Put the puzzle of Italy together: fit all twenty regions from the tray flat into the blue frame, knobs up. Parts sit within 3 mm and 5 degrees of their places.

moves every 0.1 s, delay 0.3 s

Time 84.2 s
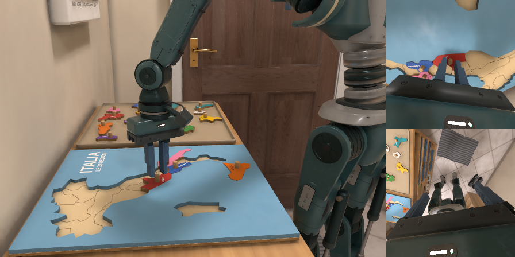C519 R596507584500600500580500559110e653485621 L483590423500600499417500444023e522471418

hold
hold
hold
hold
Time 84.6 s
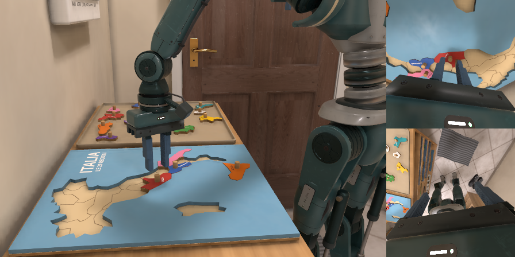C519 R596507584500600500580500559110e653485621 L483588423500600499417500444027e523469418

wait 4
L500493501
L500485504
L501482515
L503484528
L503488538500498500500
L502492543500495500500
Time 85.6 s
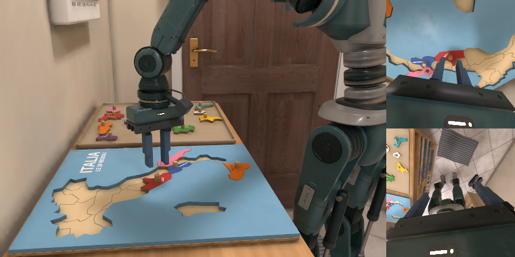C519 R596507584500600500580500559110e653485621 L483584424500600499417499444027e525466418

L503496546501491500500e489497511
L505498547501487500500e488501510
L506498547500485500500
L506499547500485500500
